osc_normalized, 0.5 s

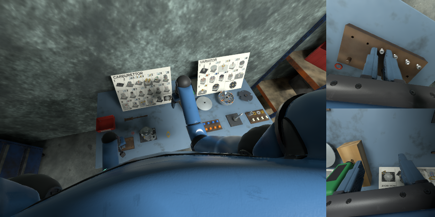R 479 -195 194, 0 0 -100, -20 98 0, 70. L 310 234 38, 0 0 -100, -27 96 0, 16. Base. Camera 92 -13 930, 45 -9 -89, -20 -98 0

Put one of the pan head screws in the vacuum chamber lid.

[0.000, 0.000, 0.000, 0.000, 0.000, 0.000, -0.49, 0.001, 0.001, 0.037, 0.000, 0.000, 0.000, 1.00, 0.000, 0.000, 0.000]
